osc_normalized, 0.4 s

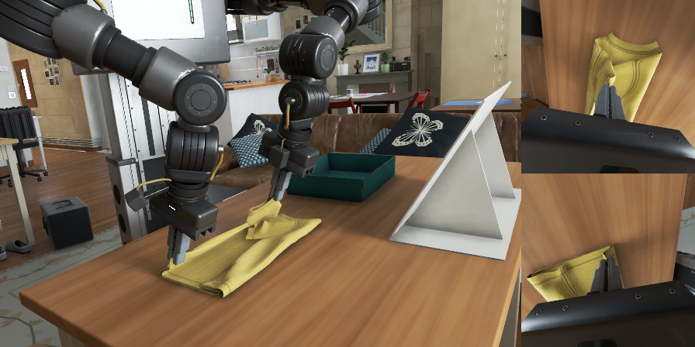R 438 -160 42, -33 -11 -94, -89 -29 35, 4. L 410 84 88, -36 -12 -92, 88 29 -38, 2. Base. Camera 1067 -393 338, -80 54 -24, 57 81 -8

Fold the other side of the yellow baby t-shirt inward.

[0.053, 0.016, -0.041, -0.027, 0.112, -0.002, 0.95, 0.170, 0.055, -0.163, -0.029, 0.114, -0.002, 1.00, 0.000, -0.002, 0.000]
